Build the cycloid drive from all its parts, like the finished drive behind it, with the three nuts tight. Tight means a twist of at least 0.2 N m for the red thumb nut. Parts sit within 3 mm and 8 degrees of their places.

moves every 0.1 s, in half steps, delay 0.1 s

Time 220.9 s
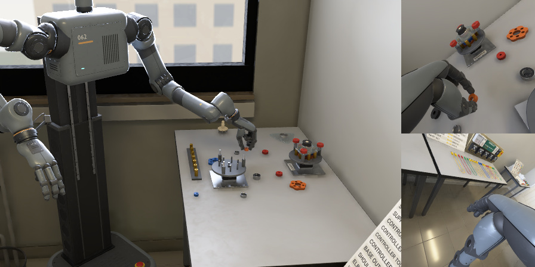C524 R396662531500600500571500429096t517487622i529606623m506607625r482607621e319555578 L554697673501600501401501486005t517469624i525438625m506456572r487460564e463647732

L460470432500560500500e515484526
L459474431498560501500e520482523
L455478426498560501500
L454482424498558501500
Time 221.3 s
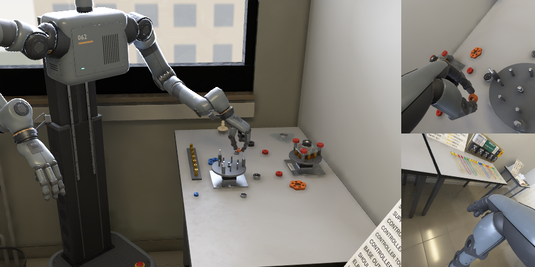C524 R396662531500600500571500429096t517487622i529606623m506607625r482607621e319555578 L545691658501600501405501530005t517469624i525438625m506456572r487460564e466644737

L454492424498550501500
L461500429500542500500
L472512451500526500500
L486518475498512501500
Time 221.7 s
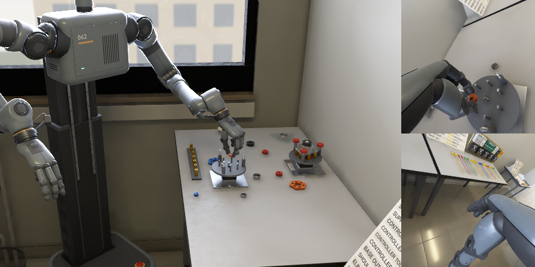C524 R396662531500600500571500429096t517487622i529606623m506607625r482607621e319555578 L537690642502600501421501561005t517469624i525438625m506456572r487460564e472642736

L495514491
hold
hold
hold
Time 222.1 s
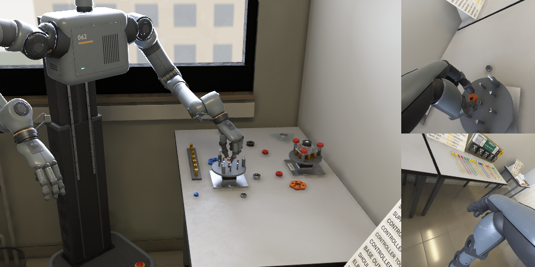C524 R396662531500600500571500429096t517487622i529606623m506607625r482607621e319555578 L536693641501600500423501563005t517469624i525438625m506456572r487460564e472642735

L500500500500502500500
L500500500499508498500
L502502499497516500500
L501506502
L501508502500504500500
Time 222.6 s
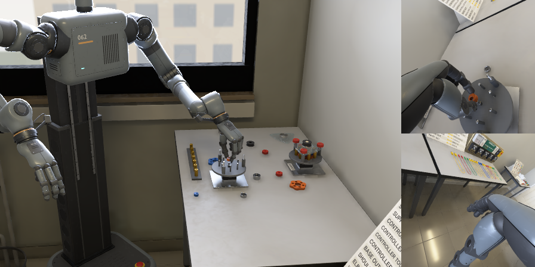C524 R396662531500600500571500429096t517487622i529606623m506607625r482607621e319555578 L536693640502600499427502568005t517469624i525438625m506456572r487460564e473641736

L500510500
L499510498
L500510500
L500512500
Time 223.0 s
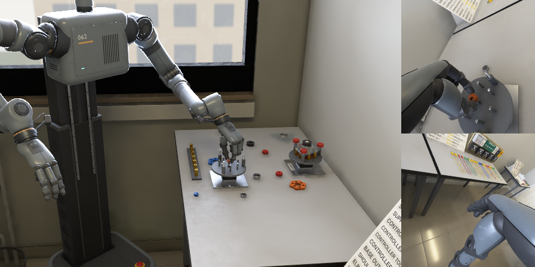C524 R396662531500600500571500429096t517487622i529606623m506607625r482607621e319555578 L536695640502600499428502569005t517469624i525438625m506456572r487460564e473641736

L500512500
L500510500
L500510500
L500510500
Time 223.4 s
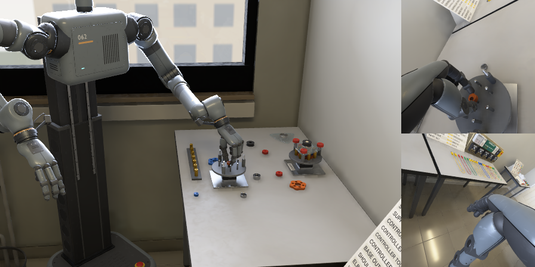C524 R396662531500600500571500429096t517487622i529606623m506607625r482607621e319555578 L536697640501600499428502569005t517469624i525438625m506456572r487460564e473641736

L501510502
L501510502t500498499m500500499r500500499
L500510500
L500510500
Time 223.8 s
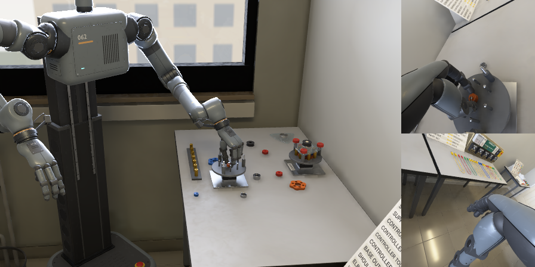C524 R396662531500600500571500429096t517487622i529606623m506607625r482607621e319555578 L536699640502600499428502569005t517469624i525438625m506456572r487460563e472642735

hold
L500500500
hold
hold
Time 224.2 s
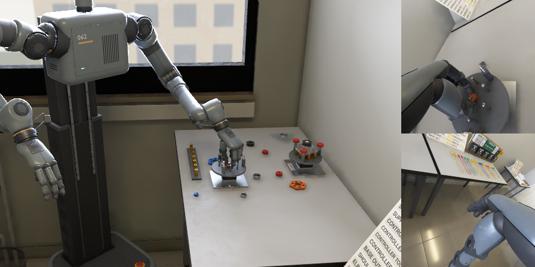C524 R396662531500600500571500429096t517487622i529606623m506607625r482607621e319555578 L536700640502600499428502569005t516469623i525438625m506456571r487460563e472642735

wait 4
Lt500499500i500501500
Lt500501500i500499500
hold
Lt500502500i500498500
Lt500503500i500498500
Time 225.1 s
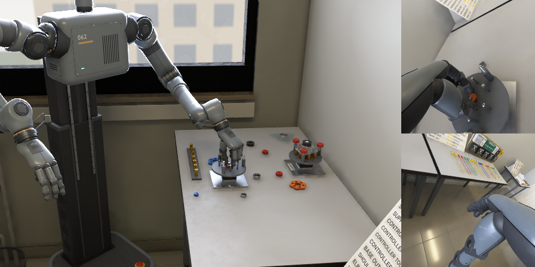C524 R396662531500600500571500429096t517487622i529606623m506607625r482607621e319555578 L536700640502600499428502569007t516470623i525438625m506456571r487460563e472642735

Li500498500
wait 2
Lt500501500
L498498501
L498488501t501508500i501494500m500500501r500500501
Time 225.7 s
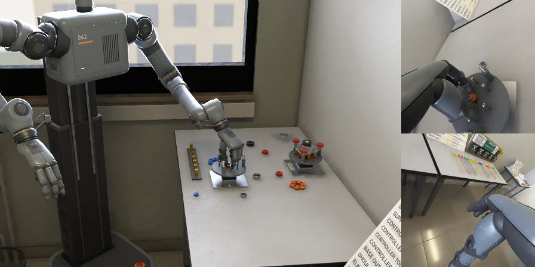C524 R396662531500600500571500429096t517487622i529606623m506607625r482607621e319555578 L536700640502600499428502569010t516472623i525435625m506456571r487460563e472642735

L501474502t501511500i501493500m500500502r500500502
L504456495500498500500t500508500m500500503r500500503
L506438485500492500500t500501500
L514446459500486500500i500499500r500500502
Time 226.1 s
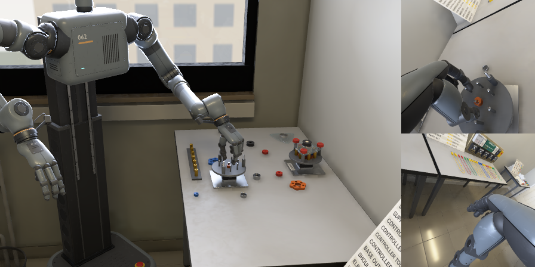C524 R396662531500600500571500429096t517487622i529606623m506607625r482607621e319555578 L536693640502600499427502568023t517482623i526429625m506456574r487460565e473641736

L525474430500482500500m500500501
L531504413501478502500
L531526413501478502500
L527544421500478500500
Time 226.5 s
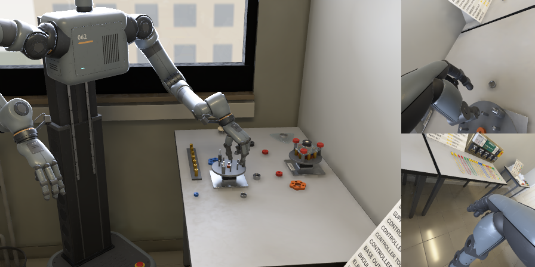C524 R396662531500600500571500429096t517487622i529606623m506607625r482607621e319555578 L542690625501600499418501557021t517480623i526428625m506456575r487460567e477644722

L523560432499478498500
L520568447499480498500
L513572465500484500500
L507562482500490500500
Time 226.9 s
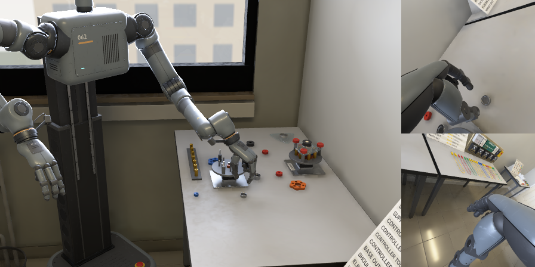C524 R396662531500600500571500429096t517487622i529606623m506607625r482607621e319555578 L547702612500600500410500544021t517480623i526428625m506456575r487460567e478645702

L502546496
L501526502499498498500
L498510501
L498502501
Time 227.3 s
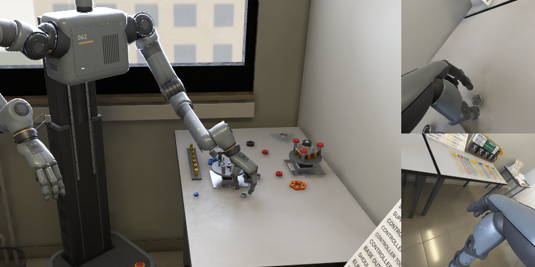C524 R396662531500600500571500429096t517487622i529606623m506607625r482607621e319555578 L548711610500600499409500541021t517480623i526428625m506456575r487460567e478645695

hold
Li500501500
L502506499t500499500i500502500
L502518499t500498500i500503499m500500498r500500498
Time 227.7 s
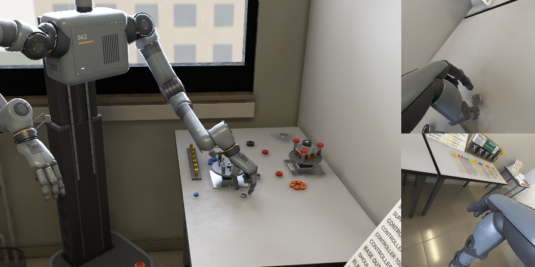C524 R396662531500600500571500429096t517487622i529606623m506607625r482607621e319555578 L547711610500600499409501541021t517480623i526429625m506456575r487460567e477645695

L502522499502500499500t500499500i500502500m500501500r500501500
L502520499t500498500i500502500m500500499r500500499
L500514500t500501500i500499500m500500501r500500501
Lt499500500
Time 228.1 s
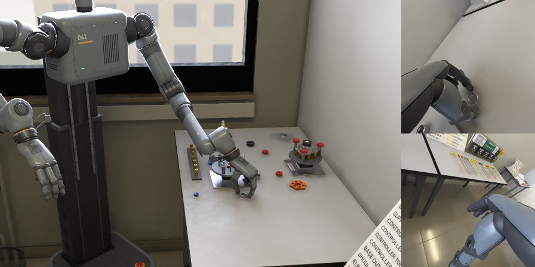C524 R396662531500600500571500429096t517487622i529606623m506607625r482607621e319555578 L548715610501600500409501541018t517478623i525431625m506456574r487460566e477644693

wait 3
L500502500t500499500i500501500m500500498r500500499
Lr500500498
Lm500500497r500500497
Lt500498500i500501500
hold
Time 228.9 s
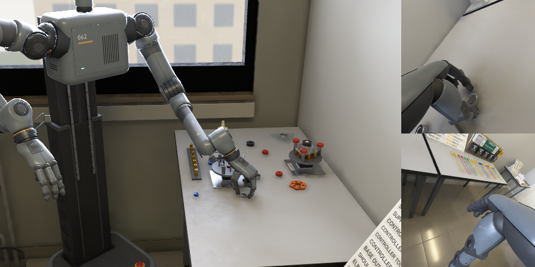C524 R396662531500600500571500429096t517487622i529606623m506607625r482607621e319555578 L548715610501600500409501541017t517477623i526431624m506456572r487460564e477644693

Li500501500r500499499
Li500501500
Lt500498500
Li500501500
hold
L501500502t500498500i500501500m500500499
hold
Lt500498500i500501500
Li500501500
Li500501500
L500500500t500498500i500501500
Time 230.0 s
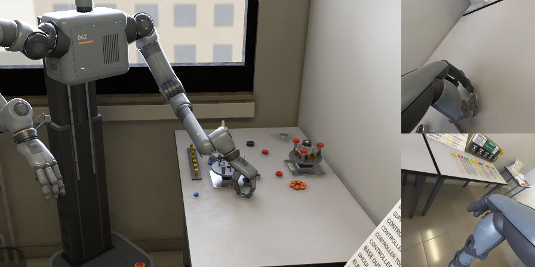C524 R396662531500600500571500429096t517487622i529606623m506607625r482607621e319555578 L548715610501600500409501541012t517473623i525434624m506456571r487459563e477644693

Li500501500
Li500501500
Lt500499500i500501500
Li500501500
Lt500498500
Li500502500
L500498500
hold
Lt500498500i500502500
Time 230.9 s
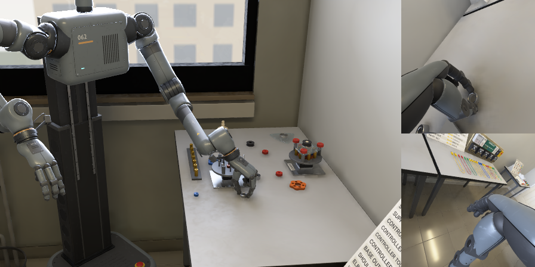C524 R396662531500600500571500429096t517487622i529606623m506607625r482607621e319555578 L548715610501600500409501541010t517472624i525436625m506456571r487459563e477644693

hold
Lt501497499i500503499
hold
Lt501497499
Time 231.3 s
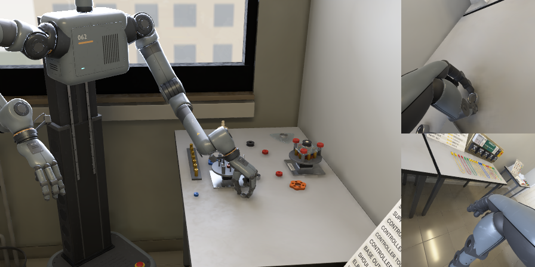C524 R396662531500600500571500429096t517487622i529606623m506607625r482607621e319555578 L548715610501600500409501541009t517472623i525436625m506456571r487459563e477644693

L500496500t500497500
L500490500
L498478501
L500464503500498500500
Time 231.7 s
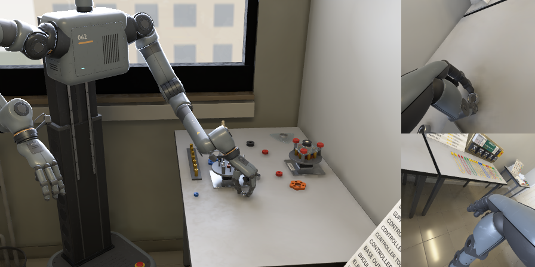C524 R396662531500600500571500429096t517487622i529606623m506607625r482607621e319555578 L548713610501600500409501541009t516472624i525436625m506456571r487459563e477645694

L497448510500488500500
L491436522500476500500
L487434535500468500500
L483438543500464500500
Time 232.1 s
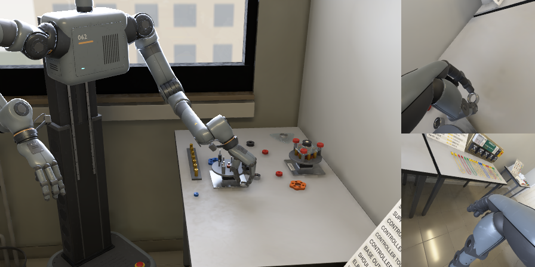C524 R396662531500600500571500429096t517487622i529606623m506607625r482607621e319555578 L546702613501600500404501530009t516472624i525436625m506456571r487459563e476646697

L481450550501462502500
L479460554501460502500
L477470558503460500500
L475478562503462500500e471512522
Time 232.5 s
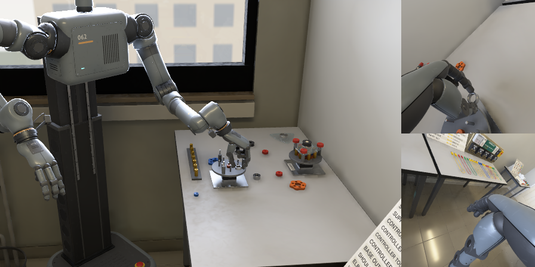C524 R396662531500600500571500429096t517487622i529606623m506607625r482607621e319555578 L542691624501600499400501502009t516472624i525436625m506456571r487459563e470649701

L473490566500464500500e471512528
L472504572500466500500
L477516558503474500500
L487526533503486500500
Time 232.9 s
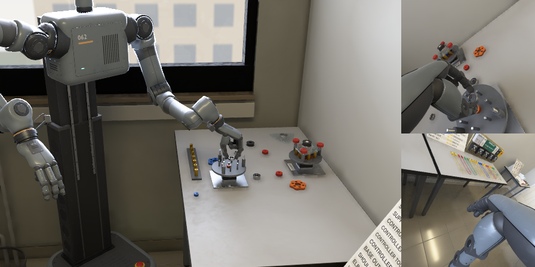C524 R396662531500600500571500429096t517487622i529606623m506607625r482607621e319555578 L536690638501600499403500476009t516472624i525436625m506456571r487459563e463652707

L496524511
hold
hold
hold
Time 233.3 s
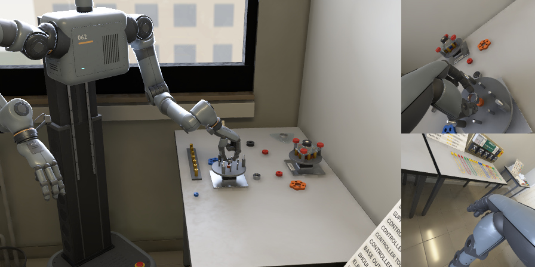C524 R396662531500600500571500429096t517487622i529606623m506607625r482607621e319555578 L535694641501600501404501473009t516472624i525436625m506456571r487459563e460652709

hold
L500500500500498503500
L500502500499498506500
L500504500501500504500
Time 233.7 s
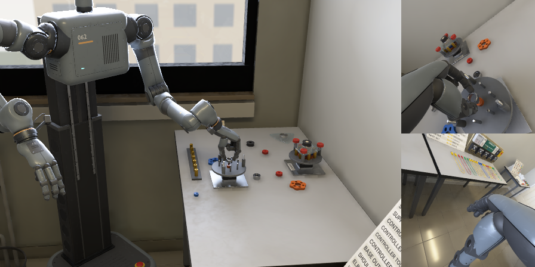C524 R396662531500600500571500429096t517487622i529606623m506607625r482607621e319555578 L535694641499600500404499472009t516472624i525436625m506456571r487459563e460652709

L500508500
L500510500
L500510500
L500510500
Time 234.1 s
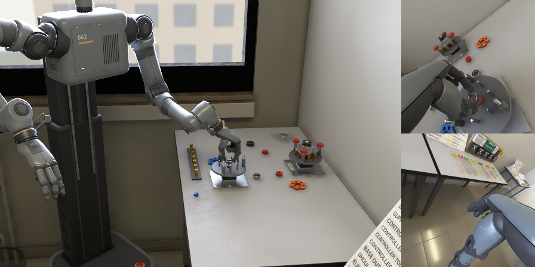C524 R396662531500600500571500429096t517487622i529606623m506607625r482607621e319555578 L535696641498600501404498472009t516472624i525436625m506456571r487459563e460652708

L500510500
L500510500
L498510501
L498510501
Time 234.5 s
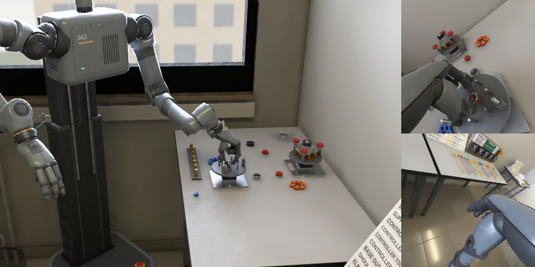C524 R396662531500600500571500429096t517487622i529606623m506607625r482607621e319555578 L535698641498600501404498472009t516472624i525436625m506456571r487459563e460652708

L500510500
L500510500t502496499
L500510500
L500508500
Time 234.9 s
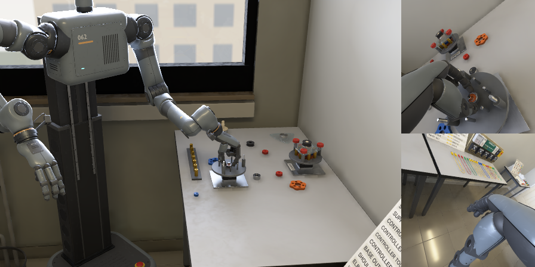C524 R396662531500600500571500429096t517487622i529606623m506607625r482607621e319555578 L535700641498600501404498472009t517471624i525436625m506456571r487459563e460652708

hold
L500500500
hold
hold
Lt500497500
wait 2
Lt500498499i500502500
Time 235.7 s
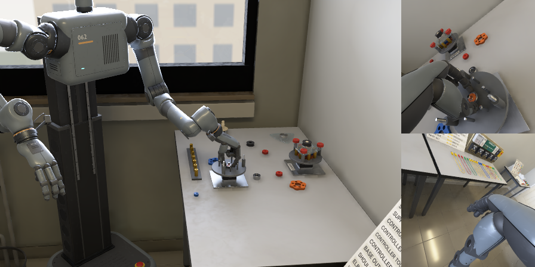C524 R396662531500600500571500429096t517487622i529606623m506607625r482607621e319555578 L535700641498600501404498472009t517471624i525436625m506456571r487459563e460652708

Lt500499500i500501500
Lt500501500i500499500
Lt500502500i500498500
Lt500502500i500498500
Lt500503500i500497500
Li500497500
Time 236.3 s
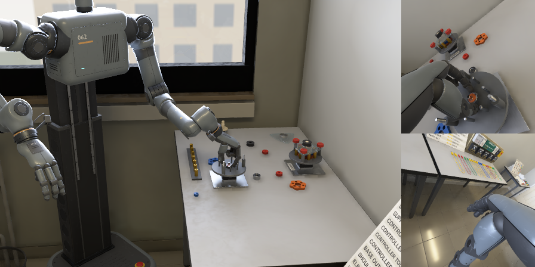C524 R396662531500600500571500429096t517487622i529606623m506607625r482607621e319555578 L535700641498600501404498472012t517474624i525434625m506456571r487459563e460652708

Li500497500
Li500497500
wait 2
L500498500
L500494500
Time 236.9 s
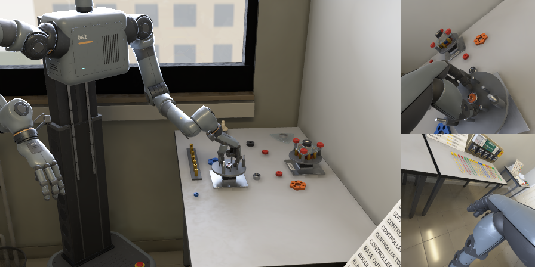C524 R396662531500600500571500429096t517487622i529606623m506607625r482607621e319555578 L535700641498600501404498472016t517475624i526430625m506456571r487459563e460652708

L500480500t501501500i500501500m500500501r500500501
L503462500t500501500i500502500m500500503r500501502
L509438498500502500500m500500503r500501503
L520422497500506500500t500504499i500497500m500500503
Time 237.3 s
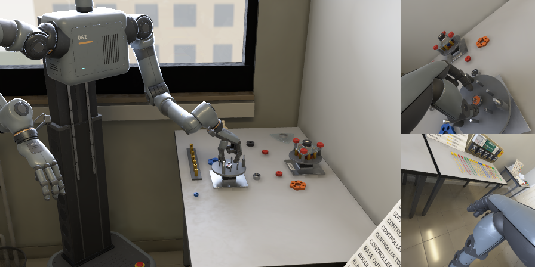C524 R396662531500600500571500429096t517487622i529606623m506607625r482607621e319555578 L535695641498600501404498473016t517476624i525431625m506456573r487460564e460652708

L549428492500512500500t500509500i501491501
L577446489498516501500t500514500i501486500r500500501
L596466487500518500500t500517500i502484500
L602476485499522498500e567470486
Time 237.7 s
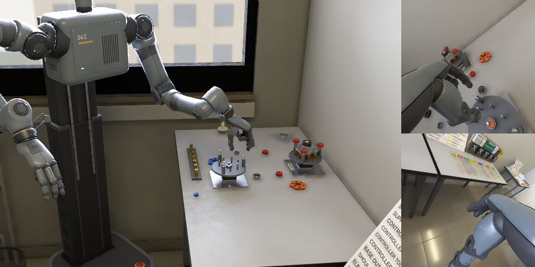C524 R396662531500600500571500429096t517487622i529606623m506607625r482607621e319555578 L547681639498600500402498482032t517487624i527420625m506456575r487460566e467650705

L602482485499524498500e567466489
L600482486499524498500t500502500i500498500
L600482486499524498500
L602482485496524498500
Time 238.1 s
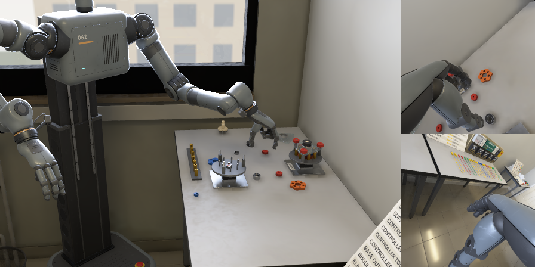C524 R396662531500600500571500429096t517487622i529606623m506607625r482607621e319555578 L569677636498600501400498499046t517497624i527412625m506456575r487460567e482643702

L602482485496522498500
L601484487498520497500
L596486487499518498500
L584486488499514498500
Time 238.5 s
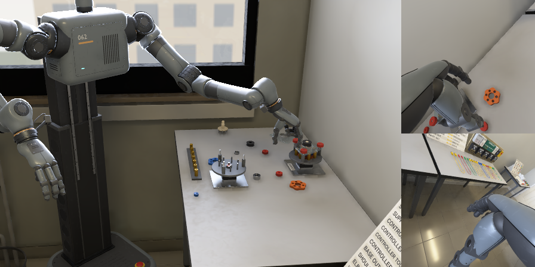C524 R396662531500600500571500429096t517487622i529606623m506607625r482607621e319555578 L591673633498600500401498515046t517497624i527411625m506456575r487460567e495632694

L561488491499508496500
L538492496
L517496499
hold
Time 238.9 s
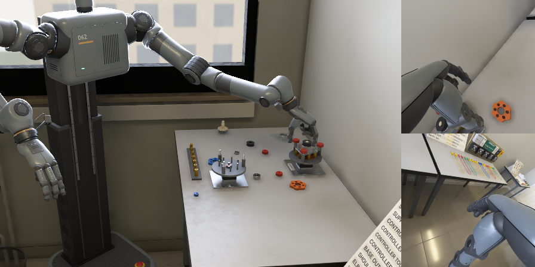C524 R396662531500600500571500429096t517487622i529606623m506607625r482607621e319555578 L602671632499600500402499520046t517497624i527411625m506456575r487460567e502620685

L500502500500500500500
hold
L500500500
hold
R500508500e500508500 L498508501e501508504
